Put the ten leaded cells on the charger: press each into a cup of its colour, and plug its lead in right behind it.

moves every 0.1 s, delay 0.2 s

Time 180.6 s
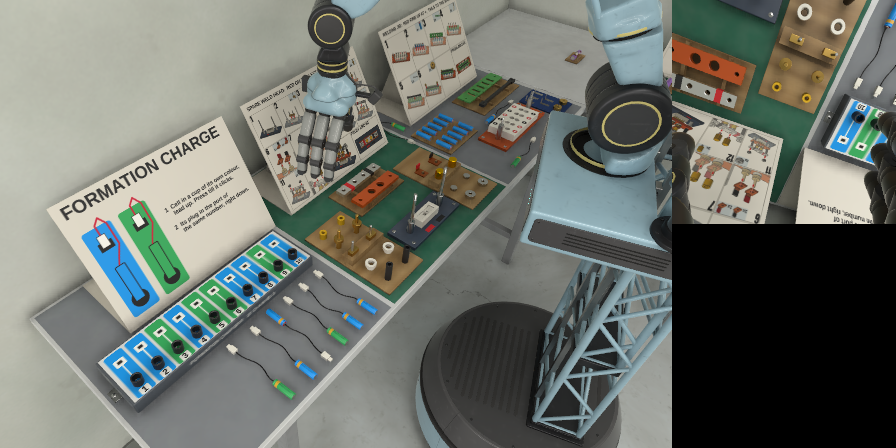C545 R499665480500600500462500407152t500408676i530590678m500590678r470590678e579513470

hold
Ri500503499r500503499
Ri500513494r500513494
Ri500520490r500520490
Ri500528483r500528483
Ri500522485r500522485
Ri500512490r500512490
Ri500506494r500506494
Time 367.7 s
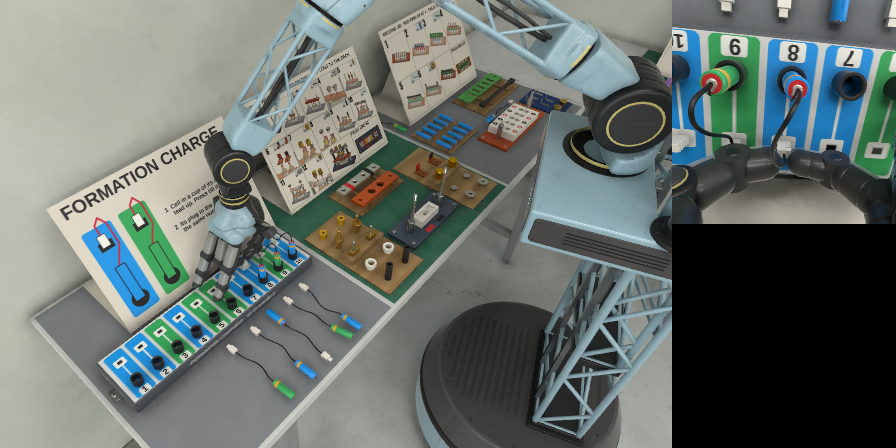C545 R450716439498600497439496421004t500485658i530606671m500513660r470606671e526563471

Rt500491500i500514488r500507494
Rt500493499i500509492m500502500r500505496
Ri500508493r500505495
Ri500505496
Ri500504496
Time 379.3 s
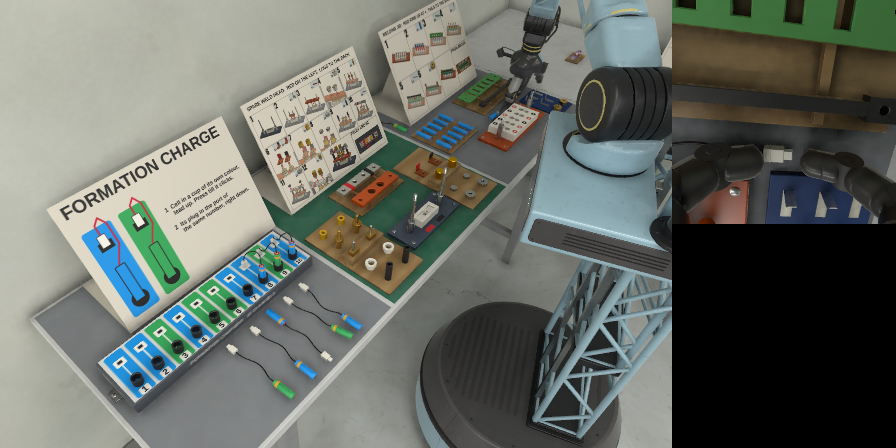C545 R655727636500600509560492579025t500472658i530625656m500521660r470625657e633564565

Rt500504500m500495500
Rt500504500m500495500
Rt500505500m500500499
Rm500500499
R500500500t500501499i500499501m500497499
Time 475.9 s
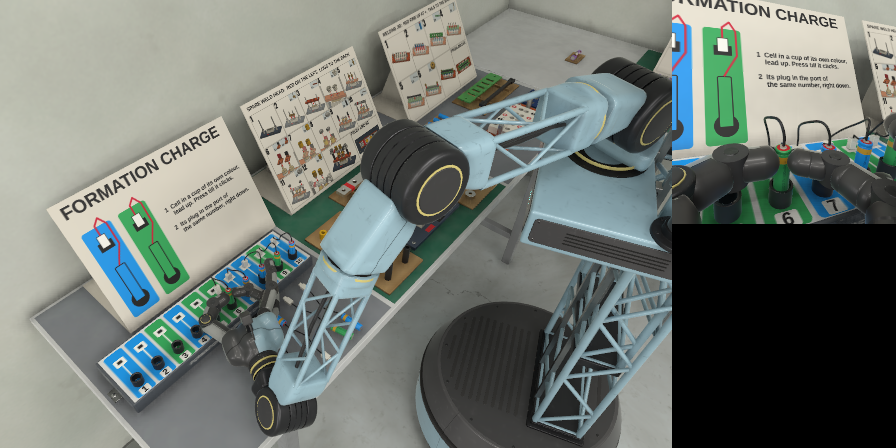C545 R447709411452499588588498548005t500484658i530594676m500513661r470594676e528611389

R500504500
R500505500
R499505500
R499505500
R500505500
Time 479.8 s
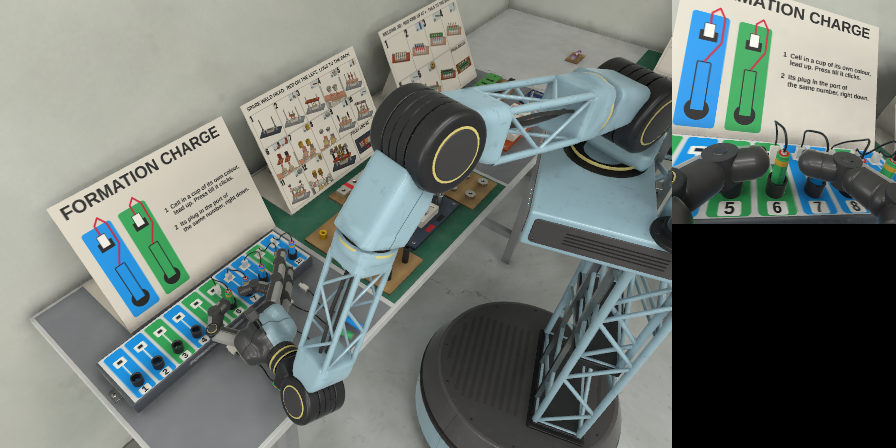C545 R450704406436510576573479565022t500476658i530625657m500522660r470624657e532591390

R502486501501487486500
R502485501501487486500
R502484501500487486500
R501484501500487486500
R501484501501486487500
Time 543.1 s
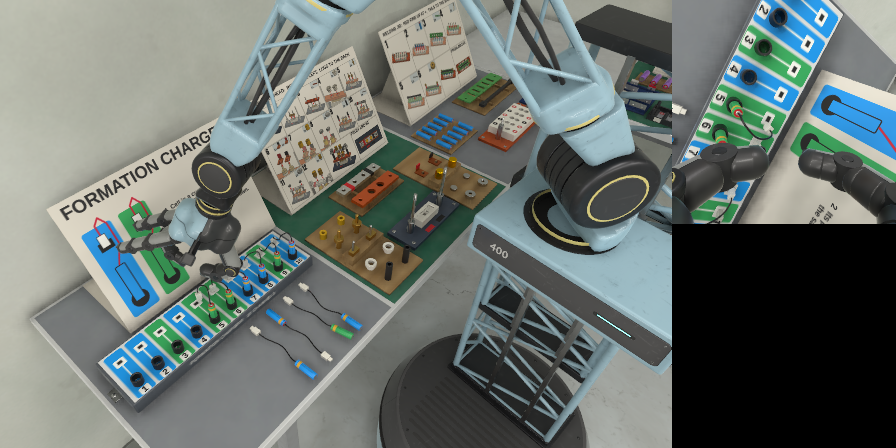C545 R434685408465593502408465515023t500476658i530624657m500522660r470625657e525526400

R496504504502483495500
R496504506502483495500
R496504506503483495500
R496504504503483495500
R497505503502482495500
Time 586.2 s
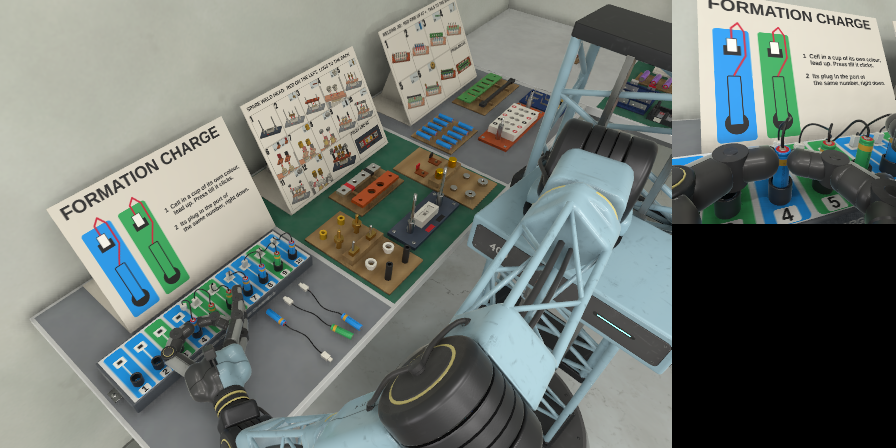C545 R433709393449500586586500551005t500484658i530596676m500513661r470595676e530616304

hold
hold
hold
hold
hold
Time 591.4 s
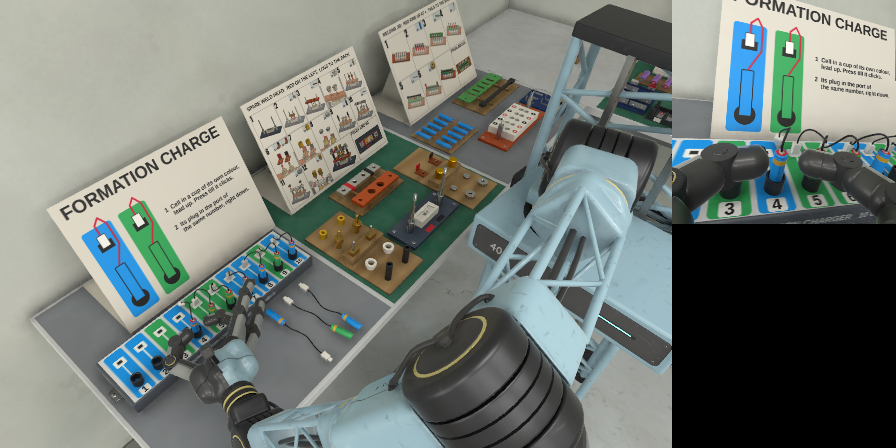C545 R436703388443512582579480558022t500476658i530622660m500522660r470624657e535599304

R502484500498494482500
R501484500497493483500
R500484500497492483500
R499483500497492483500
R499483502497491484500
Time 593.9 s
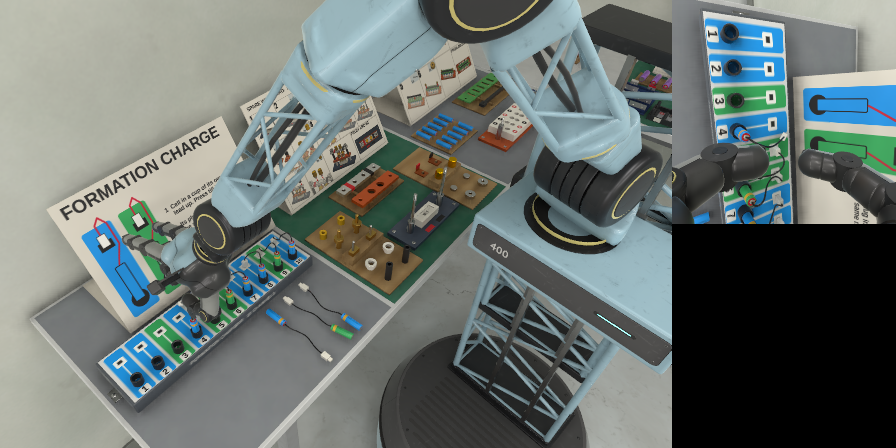C545 R430685395452586517435452559022t500476658i530625657m500522660r470624657e528531366

R495498505502483493500
R495499506502483494500
R495500506502482494500
R496500506502482494500
R496501506502483494500e493502519
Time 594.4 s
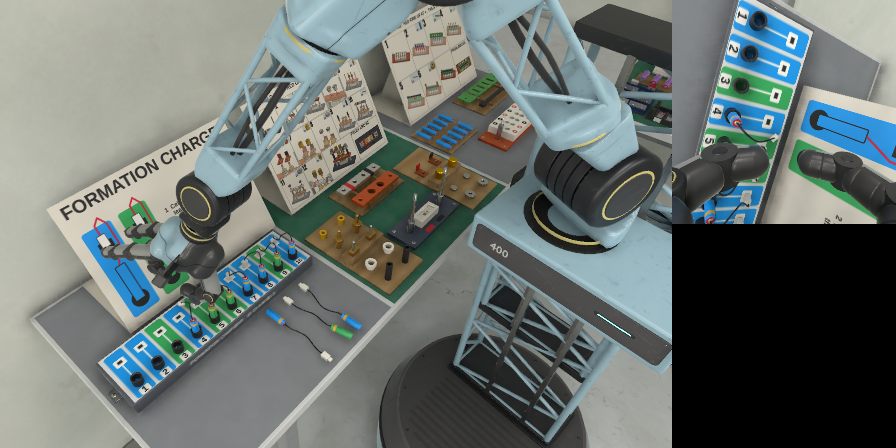C545 R427685398459591507414459532022t500476658i530625657m500522660r470624657e524530379

R496502506502483494500e493504516
R496503506503482494500
R496503507503482495500
R497504505502483495500
R497504506502483494500
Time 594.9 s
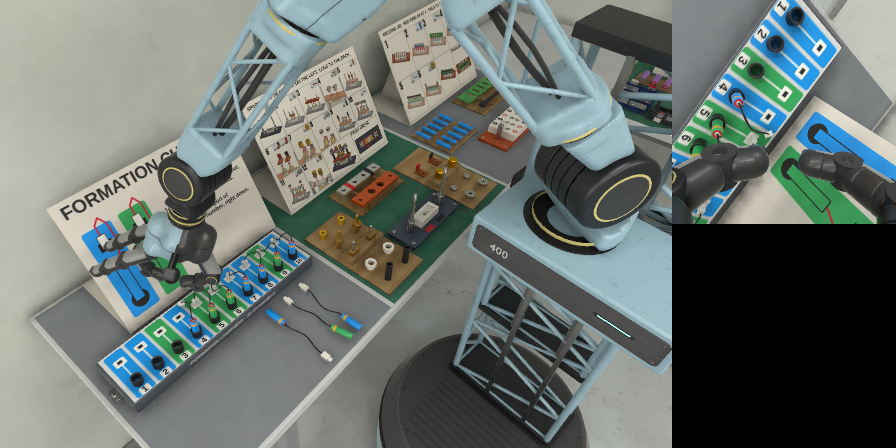C545 R426686401468595500405468500022t500476658i530625657m500522660r470624657e520531388

R497505506503483494500
R497505506503483494500
R497506505502482494500
R497506506502482494500
R497506506503483495500
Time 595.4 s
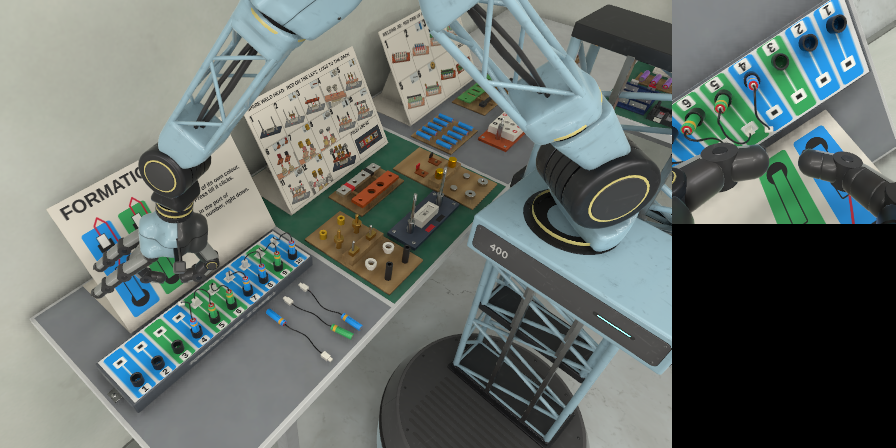C545 R424689404480598496408480467022t500476658i530625657m500522660r470624657e515535394

R497506505503483495500
R497507505502483494500
R497507507502483494500
R497507506502483494500
R498505504502487495500
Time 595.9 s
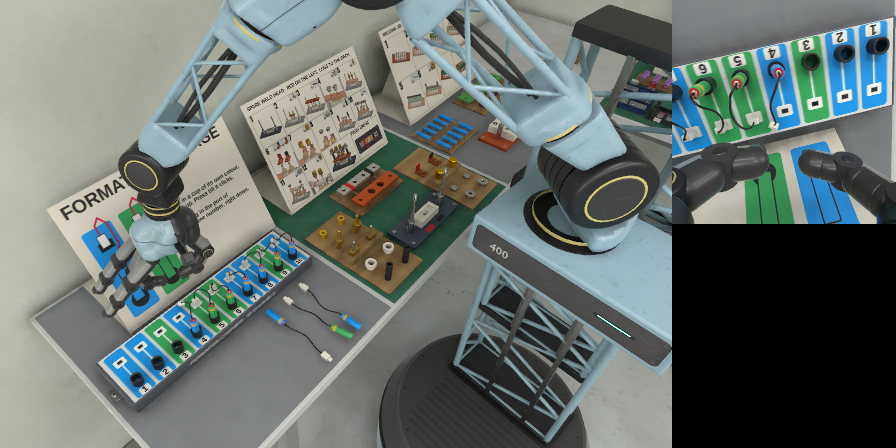C545 R423693407492600496422491438022t500476658i530625657m500522660r470624657e509541399

R499504503501492497500
R500502501501496499500
hold
R500499499500500500500
hold
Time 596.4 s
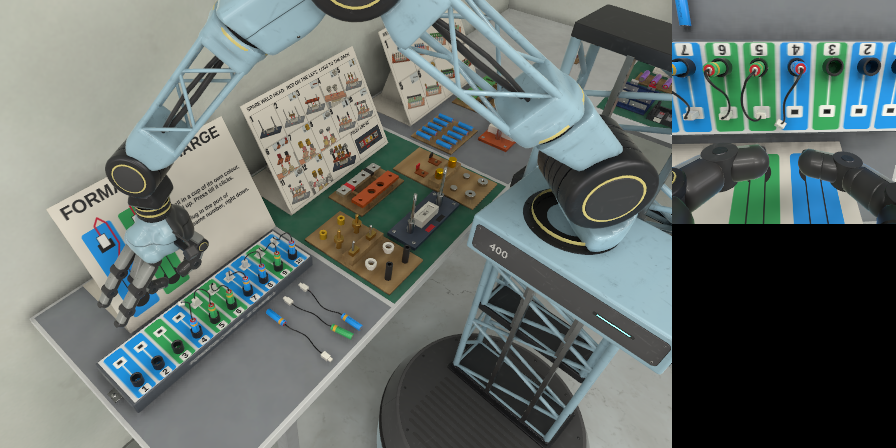C545 R423694408497600497431496427022t500476658i530625657m500522660r470624657e506544400

hold
R501501499501502501500
R501503499502504502500
R501505499504507504500
R501506499505509506500
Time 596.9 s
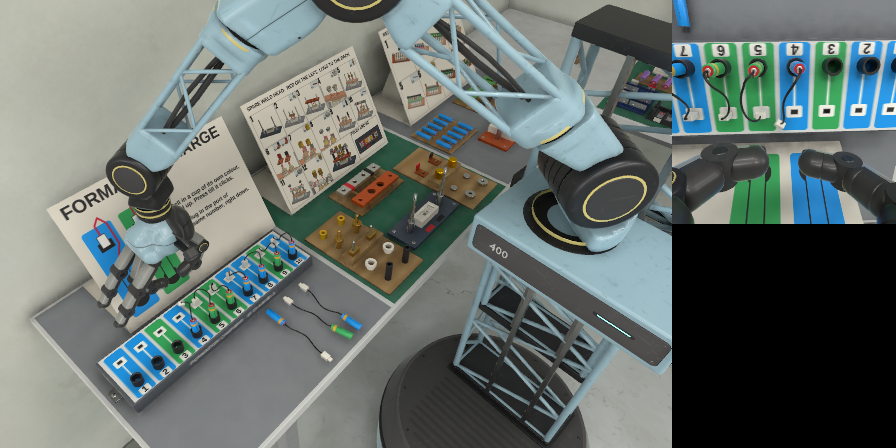C545 R423695408496600499429496429022t500476658i530625657m500522660r470624657e507544399

R501506498506510507500
R501507498506510506500
R500508498506510506500
R500508498506511506500
R501507498507511506500
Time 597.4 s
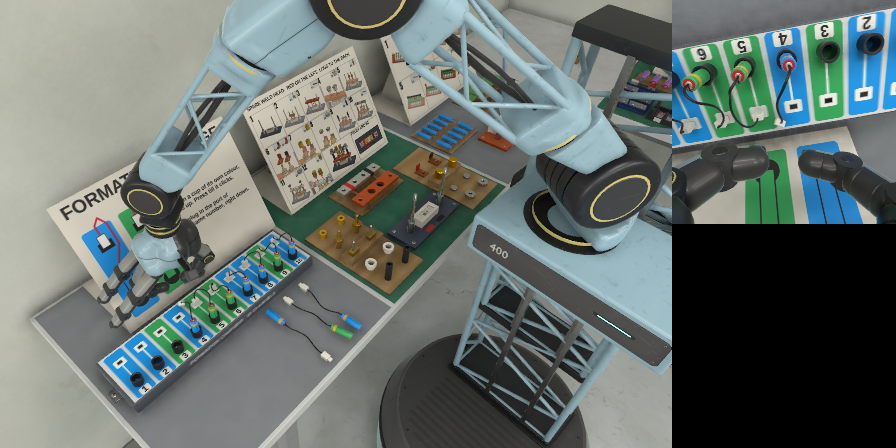C545 R423699408486599510418494443022t500476658i530625657m500522660r470624657e508544386

R502508498507510506500
R501510499507508506500
R500512500507507506500
R500517499508504505500
R500519499508502504500
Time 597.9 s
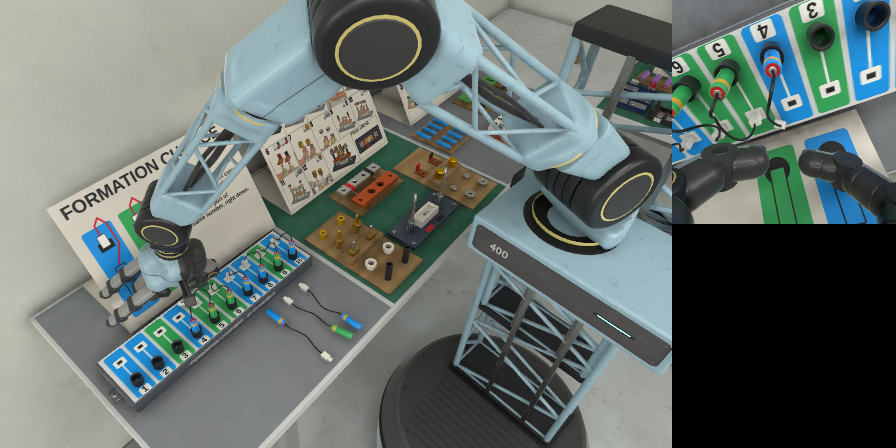C545 R423703408479595524410491457022t500476658i530625657m500522660r470624657e509550368

R500516499506501503500
R499511500504500502500
R499505500503500501500
R500502500
hold
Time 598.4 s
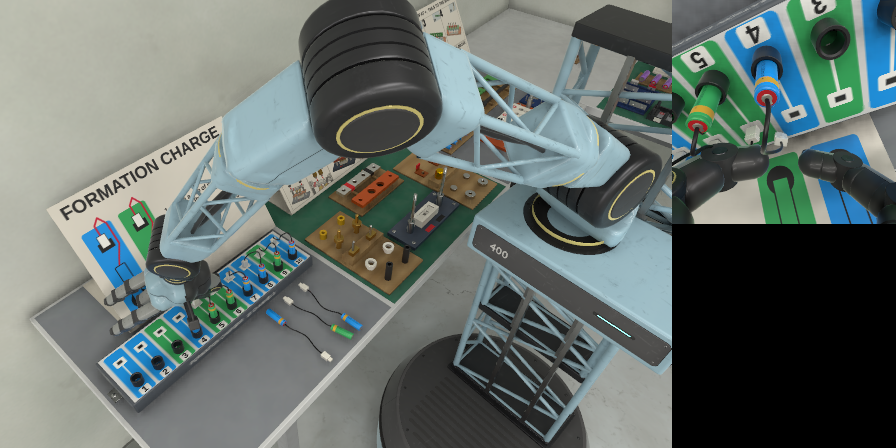C545 R422710408475591533410491458022t500476658i530625657m500522660r470624657e508559355

hold
hold
R499502501500501500500t500503500m500497500
R499505502500503501500t500505500m500495500
R499506502500504500500m500495500
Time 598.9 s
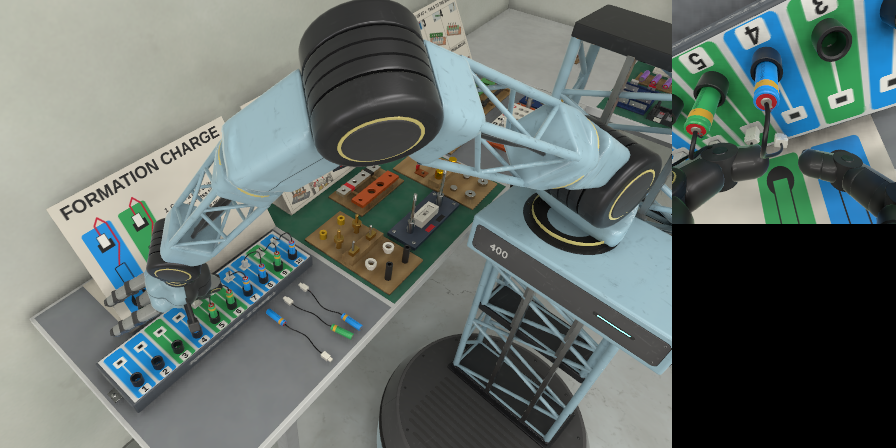C545 R422711408475591534409490459020t500477658i530625657m500520660r470624657e508560354

R499506501500504500500t500501499i500499501m500498499
R499505502500504500500t500502499i500494505m500496498r500496504
R499505502500503500500t500501500i500500501m500499500r500501500
Rt500500499m500498500r500500501
Rt500502499i500496503m500496499r500496503
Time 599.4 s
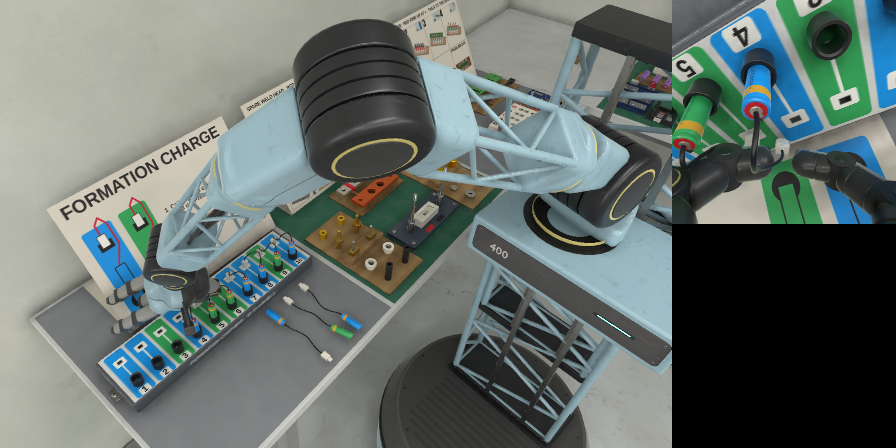C545 R422713409478591535407491466012t500480658i530621660m500515659r470623658e507564353

Rt500501500i500502498m500500501r500500499
Rr500502498
Rt500501501i500504497
R499501501501501501500m500502500
R499502501502502502500m500501500
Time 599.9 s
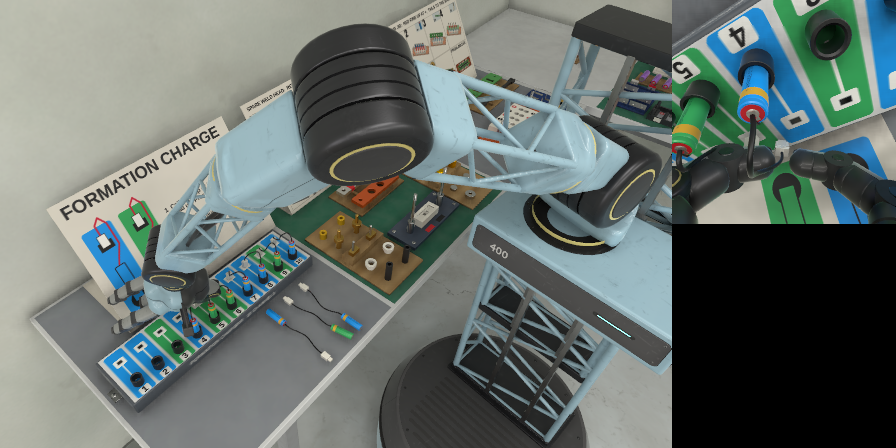C545 R422714409478591535407491466011t500481658i530624657m500515660r470624657e507564352

R499503501503502502500t500501501
R499502500503502501500
R499502500t500501500
Rt500501500
R500501501500500501500
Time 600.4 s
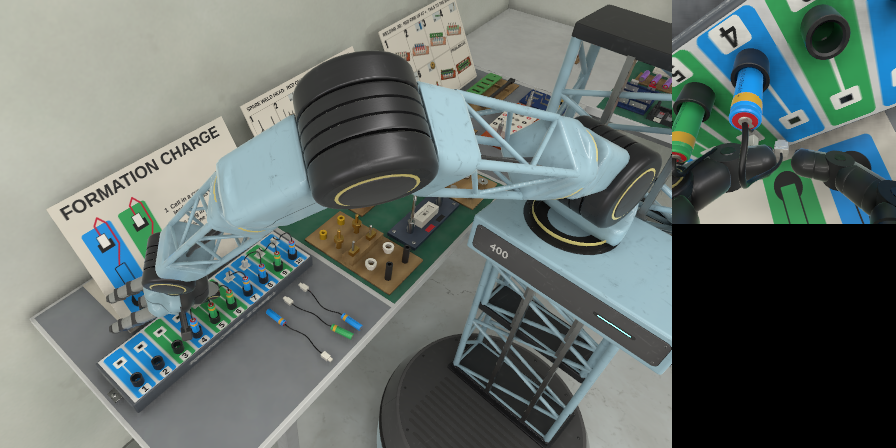C545 R421714409478589540406490469011t500482658i530625657m500516660r470625657e507568347

hold
hold
Rt500502500m500498500
Rt500505500m500495500
hold
Rt500505500m500495500
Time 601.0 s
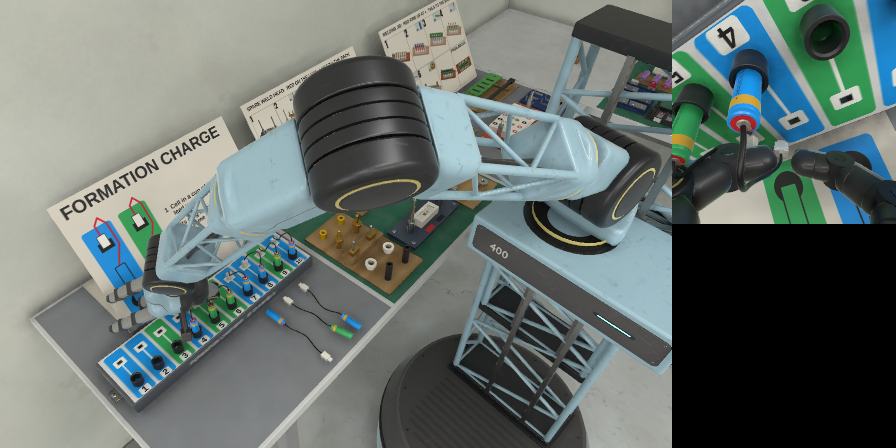C545 R421714409477589540406490469009t500483658i530625657m500515660r470625657e508568347

Rt500500499m500499499
Rt500502498i500498501m500495498r500498502
Rt500503497i500494505m500493496r500493506
Ri500493506m500494497r500493506
Ri500492506r500492506
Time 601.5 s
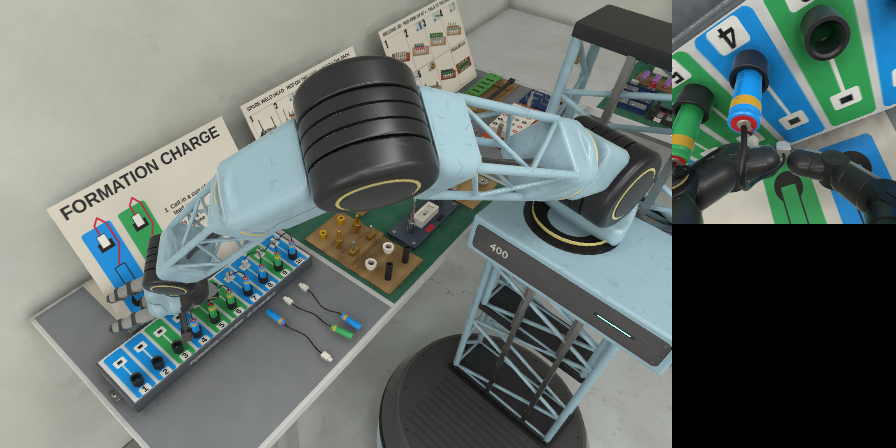C545 R421714409477589540406490469004t500485658i530623658m500512660r470624658e508568347

Ri500492506r500492506
Ri500492506r500492506
R500500500i500492505r500492505
R500499500i500492505r500492505
R500498500i500493504r500493504
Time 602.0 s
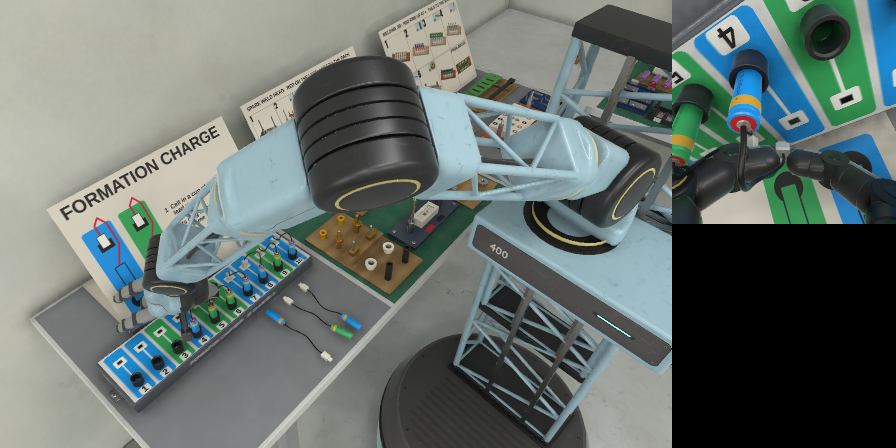C545 R421714409477589540406490469004t500485658i530612667m500512660r470612667e508568347

R500498500499499499500i500493504r500492504
R500498500498497499500
R500498500497496498500
R500498499495494496500
R499497498494491494500
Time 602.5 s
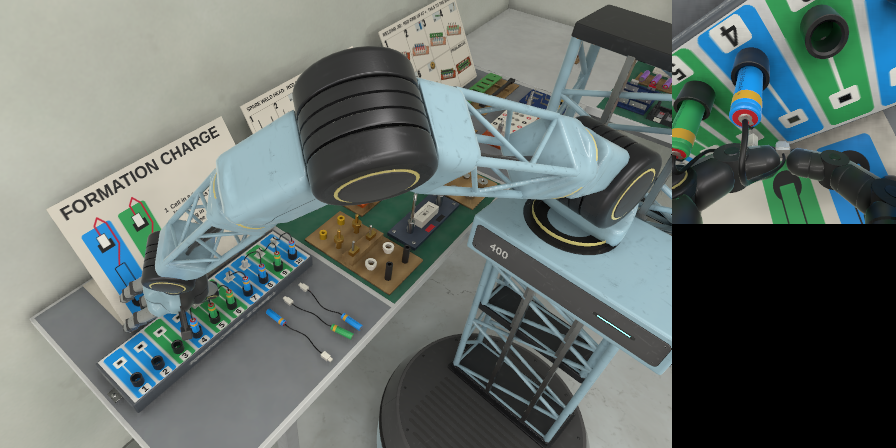C545 R421714409477590537406490466004t500485658i530602673m500512660r470601673e507565351

R499497499492490493500e491481541
R500498497491489493500e491482548
R499498497490488492500e490484553
R498497498490487491500e490488556
R497497497489487491500e490492555
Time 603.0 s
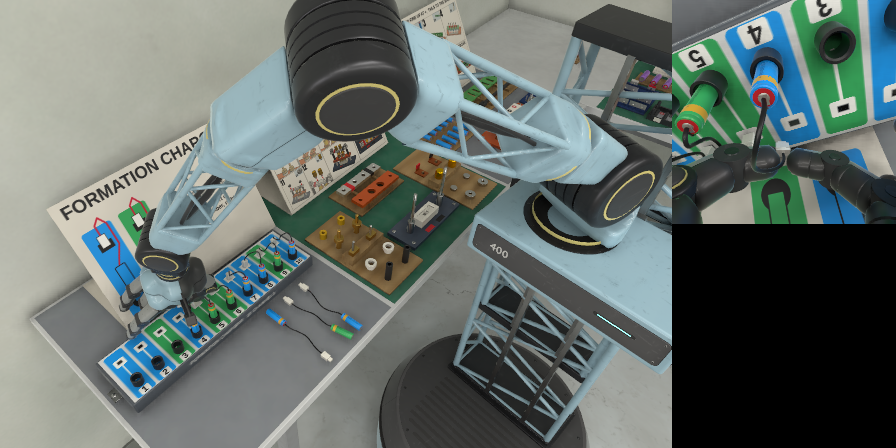C545 R421713407483596523413496451004t500485658i530601673m500512660r470600673e503556372

R498499497489487492500
R498499497489487492500
R498500497490488492500
R498501497491489493500
R498501498492491494500
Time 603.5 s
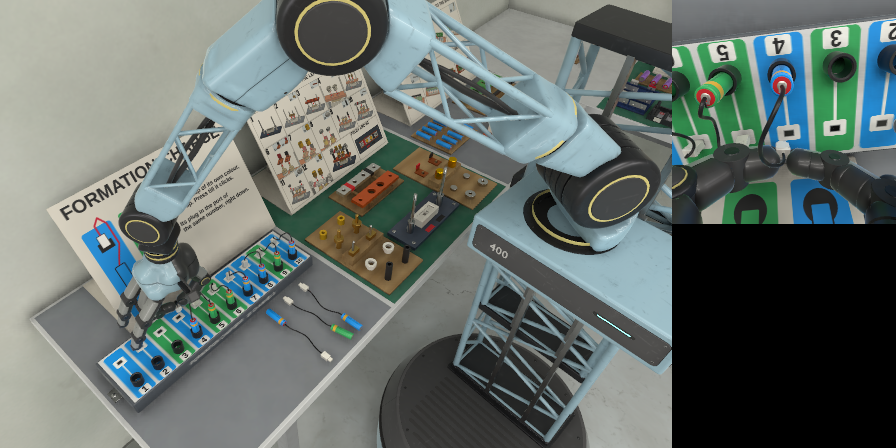C545 R421712405495600503427498432004t500485658i530601673m500512660r470600673e498555396

R498500498493493495500
R499501499495495496500
R499502499497497498500
R500502499
R500501500
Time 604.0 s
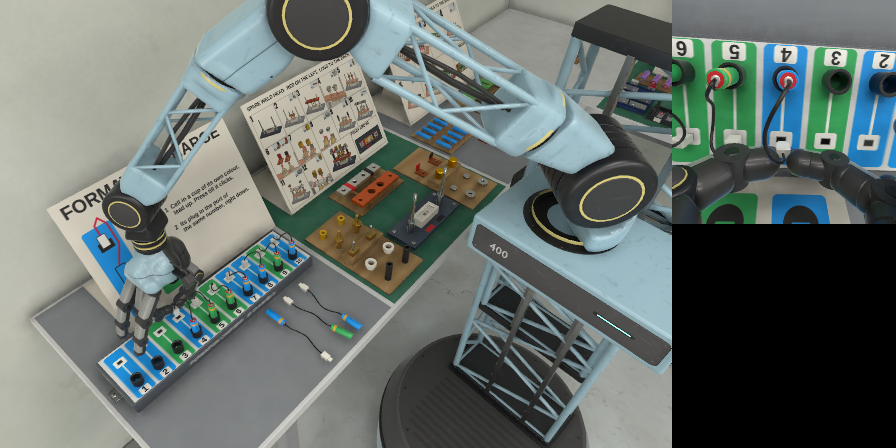C545 R420713404504600491437496423004t500485658i530601673m500512660r470600673e495559406

R500501500
hold
hold
hold
R501500501500501500500
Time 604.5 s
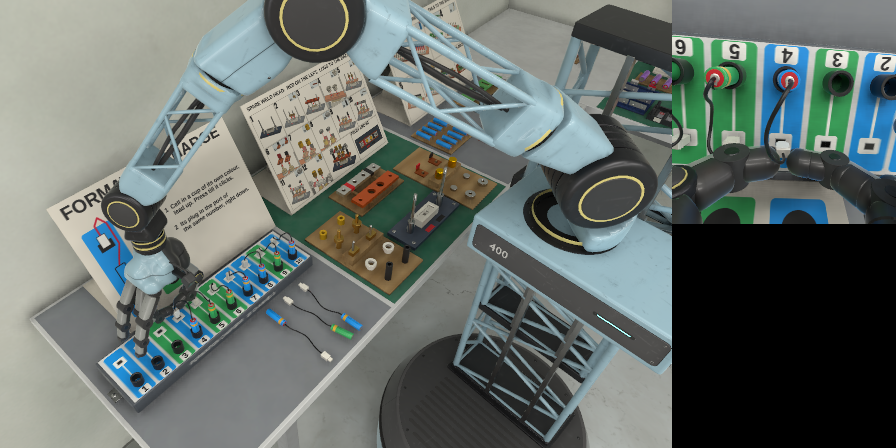C545 R420713404504599491437496423004t500485658i530601673m500512660r470600673e495559406

R502501501
R501502501500501500500
hold
R500501500
hold
hold
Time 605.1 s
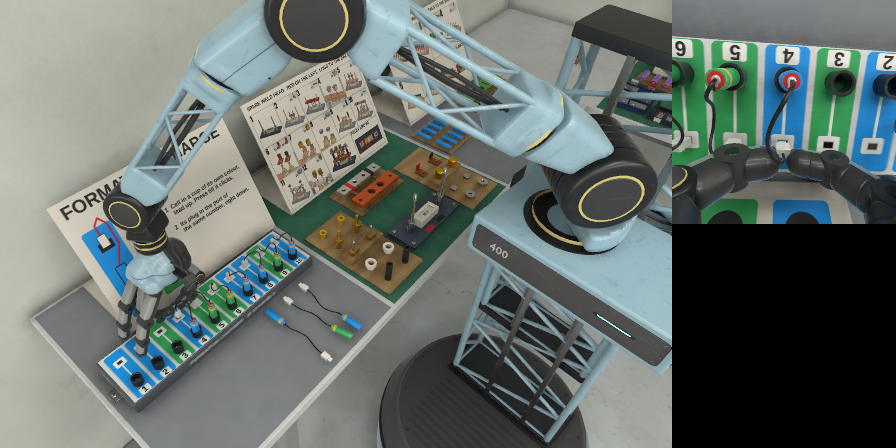C545 R420714404504599491436496423004t500485658i530601673m500512660r470600673e495559406

hold
R500501500t500505498m500493497r500501500
Rt500507496m500489494
R500502500t500508496i500497501m500488493r500498501
R500502500i500496502r500496502
R500502500i500496502r500495502
R500503500i500497502r500496502
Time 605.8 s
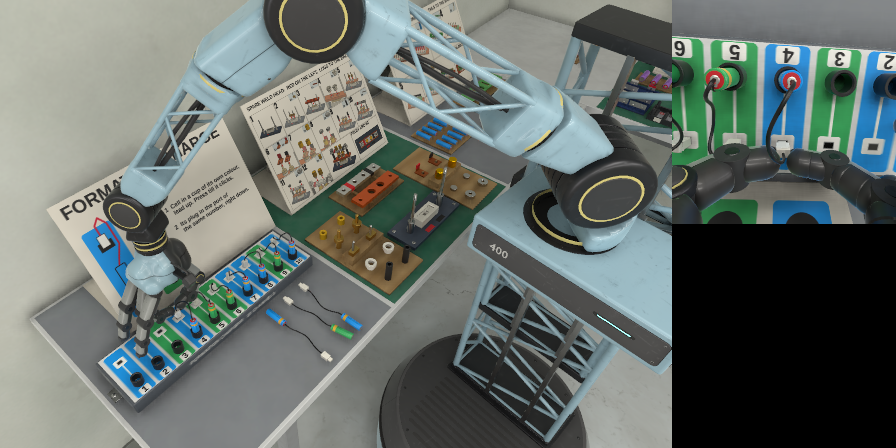C545 R420714404504599491436496423004t500485658i530599674m500512660r470600674e495560406

hold
R500503499
hold
hold
R500503500
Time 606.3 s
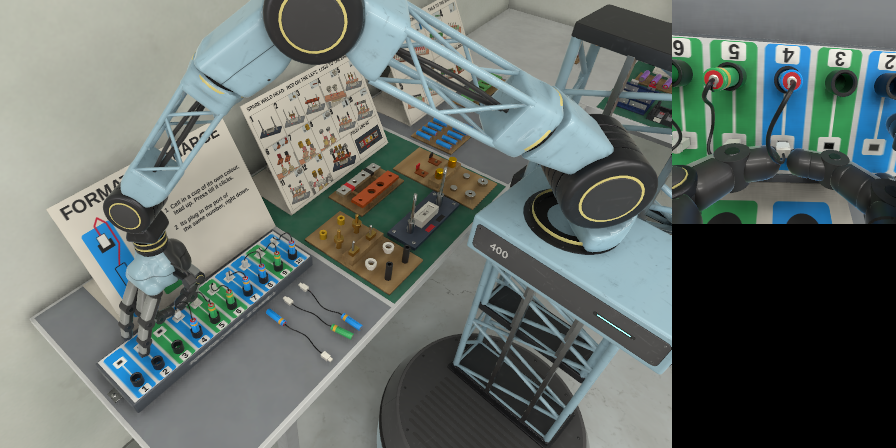C545 R420714404504599491436496423004t500485658i530596676m500512660r470595676e495560406

R500504500501500501500
R500505500501500502500
R500506499501500502500
R501506499501500502500
R501506499501500502500
